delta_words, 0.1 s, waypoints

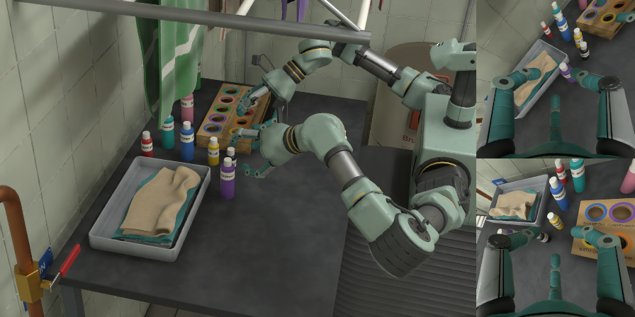R 46 898 1475, -72 64 -26, 35 66 67, 57, tips 0 -36 146, 32 18 147, -32 18 146. L 42 856 1248, -63 57 53, 64 0 77, 54, tips 0 35 147, 30 -17 146, -30 -18 147. Base. Camera 1027, 2 57 82, 100 -3 0

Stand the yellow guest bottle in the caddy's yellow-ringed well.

R left 8 down 8 near 3t500500500i500500500m502499501 L right 0 close 1t500499500i500499501m500500500 B500500500
